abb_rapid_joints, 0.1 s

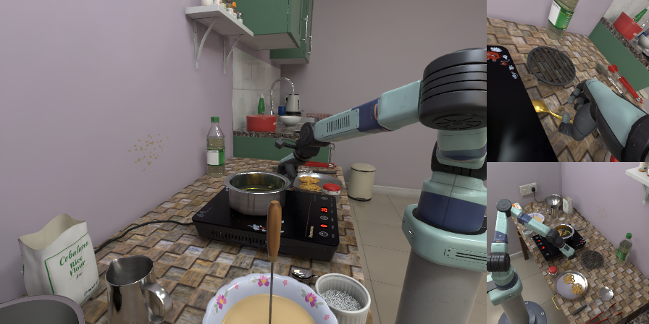R joints 118 -65 98 119 78 34 0, 499 -51 55, 10 7 -99, 57 -82 0, 10, tips 18 28 106, 18 64 108, 7 44 74, -10 40 66, -22 39 60. Camera 380 789 380, 30 -91 -27, -95 -31 0
MoveAbsJ [118.1,-64.9,98.5,119.3,78.3,34.0,0.4], vmax, fine, tool0;
g_MoveTo 10.5;
Set_thumb [17.5,28.5,106.2];
Set_index [17.6,64.3,107.7];
Set_middle [6.7,43.5,74.0];
Set_ring [-10.1,40.4,66.1];
Set_little [-21.6,38.9,59.7];

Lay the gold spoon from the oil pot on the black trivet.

MoveAbsJ [118.2,-65.3,98.9,119.0,78.5,33.8,0.6], vmax, fine, tool0;
g_MoveTo 9.2;
Set_thumb [17.6,29.9,106.1];
Set_index [17.6,64.9,107.9];
Set_middle [6.8,43.6,74.3];
Set_ring [-10.2,40.3,66.2];
Set_little [-21.1,38.7,59.9];
